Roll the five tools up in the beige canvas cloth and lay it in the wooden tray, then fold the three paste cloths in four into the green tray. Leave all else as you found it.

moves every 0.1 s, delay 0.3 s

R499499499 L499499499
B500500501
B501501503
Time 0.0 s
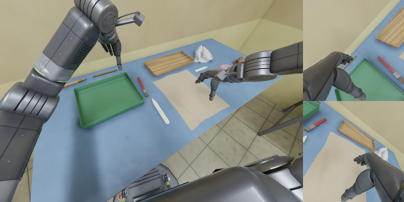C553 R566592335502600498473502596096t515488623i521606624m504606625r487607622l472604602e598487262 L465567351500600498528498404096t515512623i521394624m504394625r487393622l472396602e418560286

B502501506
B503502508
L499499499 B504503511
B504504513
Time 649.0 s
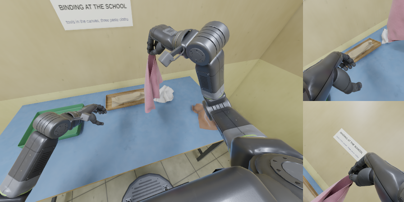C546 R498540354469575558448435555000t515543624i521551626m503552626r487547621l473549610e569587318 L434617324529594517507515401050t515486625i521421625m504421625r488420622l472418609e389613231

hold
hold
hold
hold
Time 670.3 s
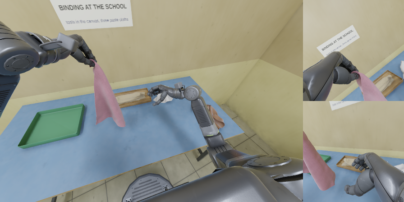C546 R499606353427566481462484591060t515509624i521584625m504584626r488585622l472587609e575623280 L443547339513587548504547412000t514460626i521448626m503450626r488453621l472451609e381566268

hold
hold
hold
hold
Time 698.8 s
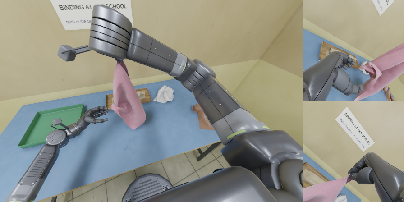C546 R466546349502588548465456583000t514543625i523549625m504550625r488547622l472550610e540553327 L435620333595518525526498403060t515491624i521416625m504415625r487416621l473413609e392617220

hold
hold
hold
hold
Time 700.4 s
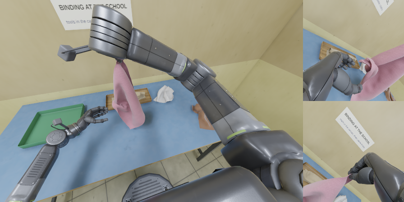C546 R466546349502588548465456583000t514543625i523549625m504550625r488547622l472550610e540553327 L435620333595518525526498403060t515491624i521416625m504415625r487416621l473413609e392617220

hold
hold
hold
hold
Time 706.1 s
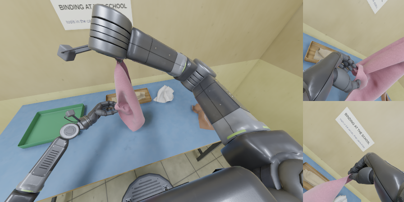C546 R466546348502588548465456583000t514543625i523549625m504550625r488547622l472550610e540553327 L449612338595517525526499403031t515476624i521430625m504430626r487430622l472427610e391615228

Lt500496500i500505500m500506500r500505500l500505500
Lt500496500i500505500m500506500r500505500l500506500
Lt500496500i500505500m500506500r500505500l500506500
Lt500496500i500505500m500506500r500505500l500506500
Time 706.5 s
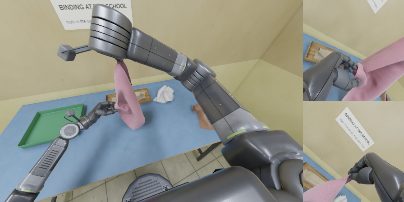C546 R466545348502588548465456583000t514543625i523549625m504550625r488547622l472550610e540553327 L449612338595517525526499403021t515472624i521436625m504436626r487436622l472433610e391615228

Lt500496500i500506500m500506500r500505500l500506500
Lt500496500i500506500m500506500r500505500l500506500
Lt500495500i500506500m500506500r500505500l501506499
Lt500495500i500507499m500506499r500505500l501507499
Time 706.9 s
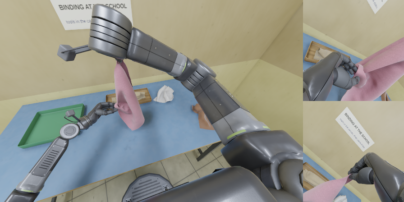C546 R466545348502588548465456583000t514543625i523549625m504550625r488547622l472550610e540553327 L449612338595517525526499403010t515468624i521442626m504444626r487442622l472440610e391615228

Lt500495500i500507499m500506499r500505500l500506500
Lt500495500i500506499r500505500
Lt500493500r500505500l500503500
L499500499
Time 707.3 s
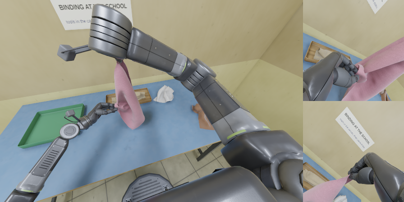C546 R466545348502588548465456583000t514543625i523549625m504550625r488547622l472550610e540553327 L449612338595517525526499403000t515463625i521448626m504451626r487448622l473448609e391615228

L493504496499500503500t500490497i499505498m500503499
L487509494498500505500t501484494i499508497m500504498
L483511492498500507500t501479492i499511496m501505497
L482512491498500507500i499510496
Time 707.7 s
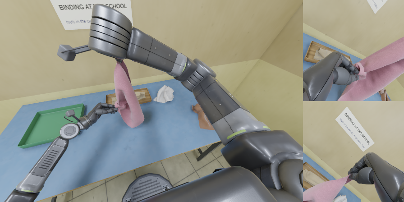C546 R466545348502588548465456583000t514543625i523549625m504550625r488547622l472550610e540553327 L449613338595518525526499403000t515463626i521450626m504452626r487453622l472451609e391615227

L483511491498500507500
L486509493498500506500
L492505496
L498501498
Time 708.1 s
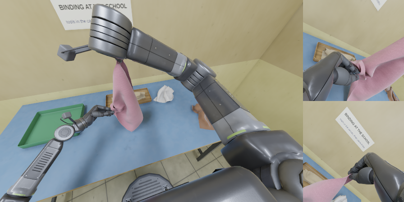C546 R466545348502588548465456583000t514543625i523549625m504550625r488547622l472550610e540553327 L442617336593526525526498403000t515463626i522451625m504453625r487453622l472451609e388613224

hold
hold
hold
hold
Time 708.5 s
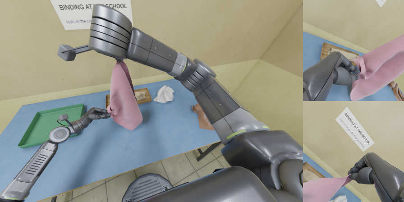C546 R466545348502588548465456583000t514543625i523549625m504550625r488547622l472550610e540553327 L438620334592531524526498403000t515463626i522450625m504453625r487453622l472451609e386612223

hold
hold
hold
hold
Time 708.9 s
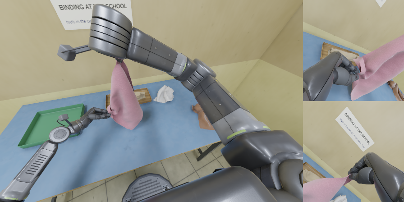C546 R466546349502588548465456583000t514543625i523549625m504550625r488547622l472550610e540553327 L438620334592531524526498403000t515463626i522450625m504453625r487453622l472451609e386612222

hold
hold
hold
hold
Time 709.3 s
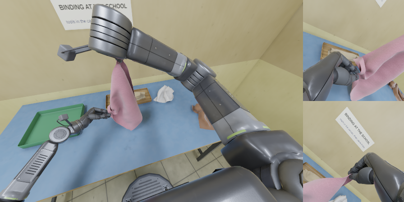C546 R466546348502588548465456583000t514543625i523549625m504550625r488547622l472550610e540553327 L438620334592531524526498403000t515463626i522450625m504453625r487453622l472451609e386612222

hold
hold
hold
hold
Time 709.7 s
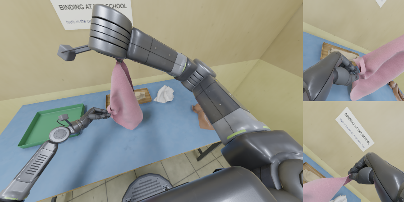C546 R466546348502588548465456583000t514543625i523549625m504550625r488547622l472550610e540553327 L438620334592531524526498403000t515463626i522450625m504453625r487453622l472451609e386612222

hold
hold
hold
hold
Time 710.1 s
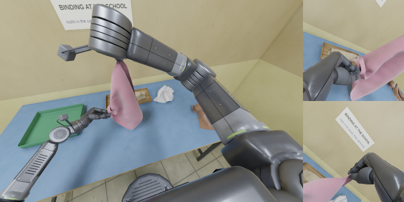C546 R466546348502588548465456583000t514543625i523549625m504550625r488547622l472550610e540553327 L438620334592531524526498403000t515463626i522450625m504453625r487453622l472451609e386612222

hold
hold
hold
hold
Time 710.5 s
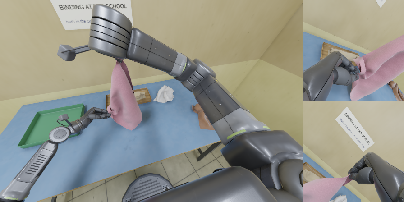C546 R466546348502588548465456583000t514543625i523549625m504550625r488547622l472550610e540553327 L438620334592531524526498403000t515463626i522450625m504453625r487453622l472451609e386612222

hold
hold
hold
hold
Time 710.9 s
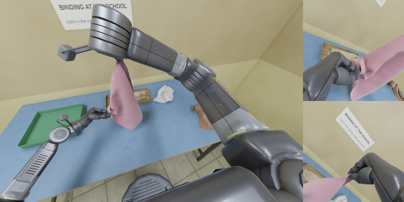C546 R466546348502588548465456583000t514543625i523549625m504550625r488547622l472550610e540553327 L438620334592531524526498403000t515463626i522450625m504453625r487453622l472451609e386612222

hold
hold
hold
hold
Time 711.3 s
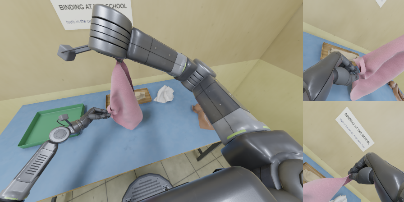C546 R466546348502588548465456583000t514543625i523549625m504550625r488547622l472549610e540553327 L438620334592531524526498403000t515463626i522450625m504453625r487453622l472451609e386612222

hold
hold
hold
hold
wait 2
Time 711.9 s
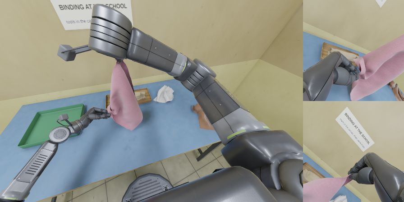C546 R466546348502588548465456583000t514543625i523549625m504550625r488547622l472550610e540553327 L438620334592531524526498403000t515463626i522450625m504453625r487453622l472451609e386612222

hold
hold
hold
hold
hold
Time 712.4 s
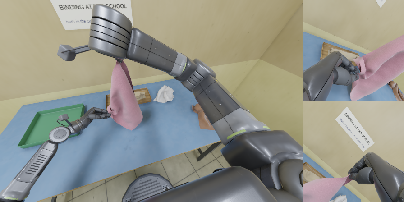C546 R466546348502588548465456583000t514543625i523549625m504550625r488547622l472550610e540553327 L438620334592531524526498403000t515463626i522450625m504453625r487453622l472451609e386612222

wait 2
L499502498500500501500
L498504497
L496506497500500502500
L497506497500500502500
